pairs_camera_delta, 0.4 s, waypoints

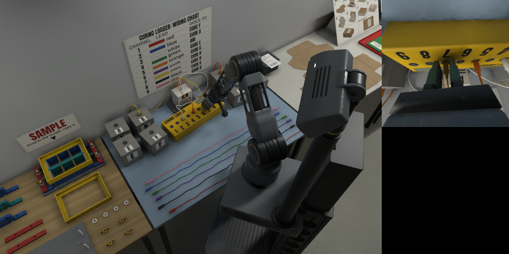R 82 -119 1566, -33 29 90, -64 63 -45, 19. Base. Camera 1242, -4 -62 -78

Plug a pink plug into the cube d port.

position x=+31 y=-2 z=-78 rotation rx=-2.1 ry=-0.1 rz=+2.6 | base forward=+0 left=+0 turn_left=+0.0
